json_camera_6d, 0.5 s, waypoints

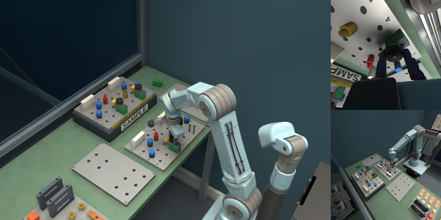R 27 111 1588, -3 75 66, 41 61 -68, 34. Base. Camera 2070, 4 -75 -66
{"arm": {"position": [0.027, 0.111, 1.588], "rotation": [0.911, -0.247, 0.330, 0.411, 0.608, -0.680], "gripper": 0.034}, "base": [0.000, 0.000, 0.000]}

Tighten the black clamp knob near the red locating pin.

{"arm": {"position": [0.043, 0.112, 1.588], "rotation": [0.906, 0.295, -0.305, -0.423, 0.587, -0.690], "gripper": 0.025}, "base": [0.000, 0.001, 0.000]}
